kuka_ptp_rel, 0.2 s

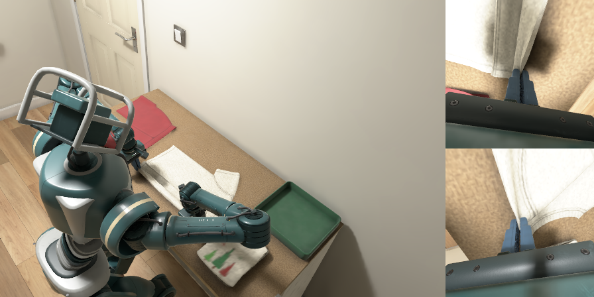R joints 106 49 -125 140 -113 67 4, 317 -177 29, 18 0 -98, 98 0 18, 5. L joints 102 61 -122 142 -115 70 -5, 314 213 27, 18 0 -98, -98 0 -18, 3. Torso joints 332. Base. Camera -199 -705 1097, 56 48 -67, 71 -70 9

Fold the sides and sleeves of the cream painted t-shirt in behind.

R: PTP_REL {A1 -1.40, A2 0.13, A3 0.56, A4 0.58, A5 -1.23, A6 0.69, A7 0.85}
R: GRIP(6.5)
L: PTP_REL {A1 -0.52, A2 -0.32, A3 -0.30, A4 0.33, A5 -0.58, A6 0.09, A7 0.75}
L: GRIP(0.0)
SET_torso({t1 -1.0})
